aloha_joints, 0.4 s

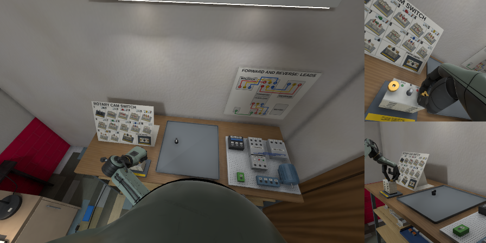R joints -61 3 102 -36 -93 70, 398 340 109, 0 1 -100, 97 -25 0, 10, tips 25 43 148, 31 68 149, 8 75 149, -13 52 67. Torso joints 843. Base. Camera 104 18 952, 60 12 -79, 21 -98 0
[-1.063, 0.052, 1.774, -0.620, -1.618, 1.217, 0.09, 0.025, 0.043, 0.148, 0.031, 0.068, 0.149, 0.008, 0.075, 0.149, -0.013, 0.052, 0.067, 0.843, 0.000, 0.000, 0.000]

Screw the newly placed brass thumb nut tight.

[-1.066, 0.057, 1.768, -0.631, -1.639, 1.234, 0.00, 0.023, 0.059, 0.143, 0.029, 0.061, 0.147, 0.008, 0.064, 0.146, -0.013, 0.051, 0.068, 0.843, 0.000, 0.000, 0.000]
